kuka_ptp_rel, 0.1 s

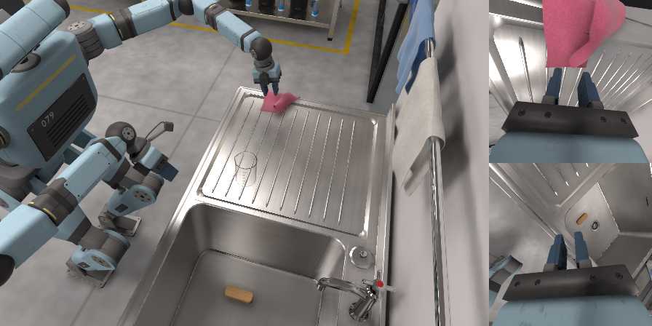R joints 99 39 -94 122 -120 78 23, 557 -119 1035, 60 11 -79, 74 -45 50, 17. L joints 100 50 -103 83 89 -73 -55, 726 400 979, 26 0 -97, 97 4 26, 30. Torso joints 215. Camera 944 -663 1831, -19 62 -76, 96 29 0

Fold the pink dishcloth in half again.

L: PTP_REL {A1 -0.36, A2 0.31, A3 -0.02, A4 0.36, A5 -0.23, A6 0.34, A7 0.03}
L: GRIP(17.9)
